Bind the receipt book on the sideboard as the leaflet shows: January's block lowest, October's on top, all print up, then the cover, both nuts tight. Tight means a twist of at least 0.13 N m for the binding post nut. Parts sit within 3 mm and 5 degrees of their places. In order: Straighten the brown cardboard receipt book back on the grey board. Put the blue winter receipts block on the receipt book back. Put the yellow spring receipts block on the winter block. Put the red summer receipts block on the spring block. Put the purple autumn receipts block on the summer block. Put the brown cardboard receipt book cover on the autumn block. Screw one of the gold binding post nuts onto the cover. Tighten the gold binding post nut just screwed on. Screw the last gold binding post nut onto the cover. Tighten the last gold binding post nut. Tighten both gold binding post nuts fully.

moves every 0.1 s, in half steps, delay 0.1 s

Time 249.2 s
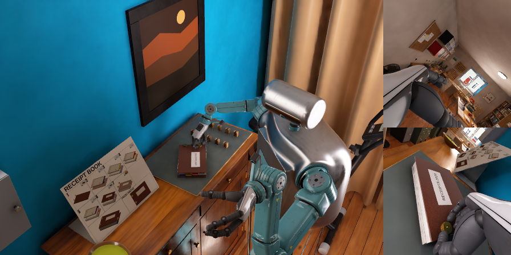C536 R502825649501600500440501420013t517527606i517567608m506543573e583765659 L505683409401500490490500599096t515512623i521394624m504394625e552754421

R498500498498386500500
R498498498498390500500
R500498500500396500500
R502498502502418500500
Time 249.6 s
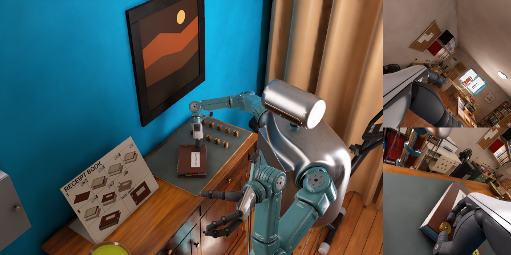C536 R502825648500600500515500401014t517527606i517567608m506543574e561759659 L505683409401500490490500599096t515512623i521394624m504394625e552754421

R502498500500458500500
R500500500500488500500
hold
R500500500
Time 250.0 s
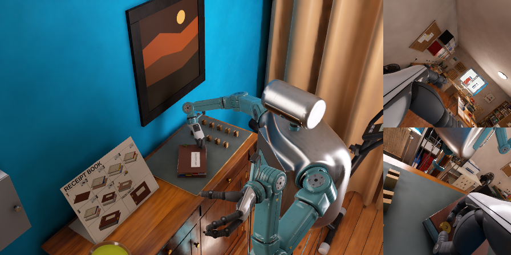C536 R502825648500600500534500406014t517527606i517567608m506543574e556760658 L505683409401500490490500599096t515512623i521394624m504394625e552754421

R500502498t500505500i501495500
R500504498
R500506498i500495500
Rt500498500i500495500
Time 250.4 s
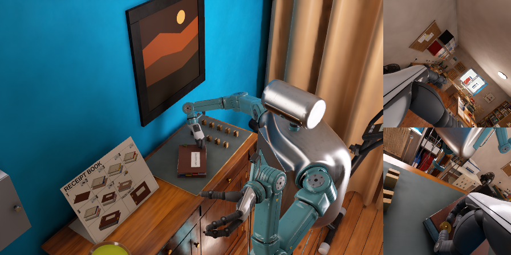C536 R502825648500600500533500406009t517530606i518563608m506543574e556760658 L505683409401500490490500599096t515512623i521394624m504394625e552754421

Ri500495500
R500500498500502500500i500499500
R500500500500504500500t501506498i501496498m500500499
R500502500500504500500t501513495i502492494m500500497
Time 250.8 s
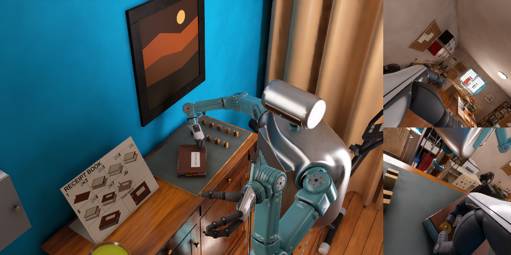C536 R502825648500600500532500405009t517528606i518560608m506543574e557760658 L505683409401500490490500599096t515512623i521394624m504394625e552754421

R500500500500512500500t502517493i503487492
R500500500500526500500m500500497
R502500500500546500500t501516493i502485492m500500497
R502502498500572500500m500500497
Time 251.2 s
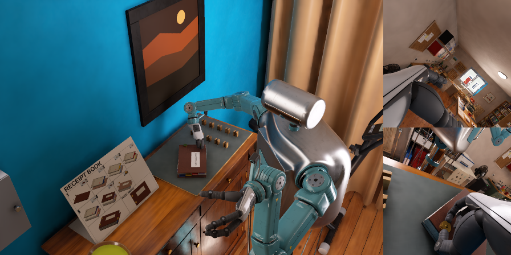C536 R502825648500600500514500401007t518530607i521561608m506543570e561759660 L505683409401500490490500599096t515512623i521394624m504394625e552754421

R502504498500592500500t502516492m500500497
R504504498500606500500i499485491m500500497
R504504498500612500500
R504502498500612500500m500500497
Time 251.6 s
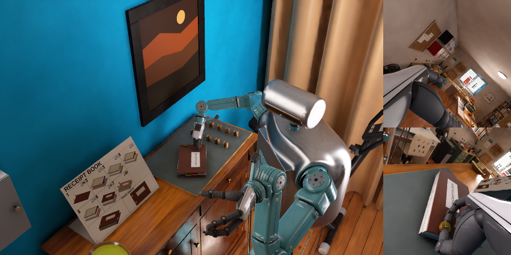C536 R502825649500600501445501417007t517530607i519560608m506543566e580762660 L505683409401500490490500599096t515512623i521394624m504394625e552754421

R504502498498610500500e593530473
R504502498498610502500e580570446
R504502496500610500500m500501498e562596426
R504502496500612500500
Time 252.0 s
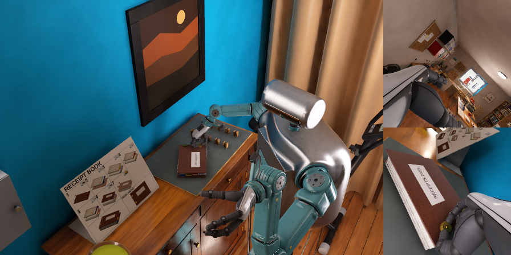C536 R502825649501600500402501481007t516531607i518561608m506544564e597774650 L505683409401500490490500599096t515512623i521394624m504394625e552754421

R502502496500612500500e512588419
R502502496500588502500
R500500496500558502500
R500500496500530500500
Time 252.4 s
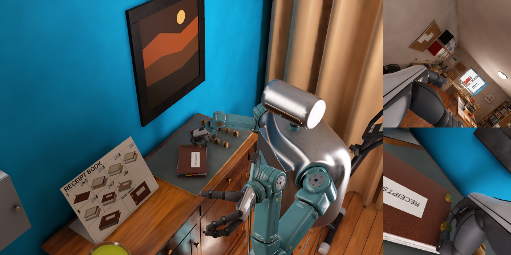C536 R503825649500600500409500542007t515531607i518561609m506544563e597789637 L505683409401500490490500599096t515512623i521394624m504394625e552754421

hold
hold
R500500498500516500500
R500502498500530500500t507515491m500501500
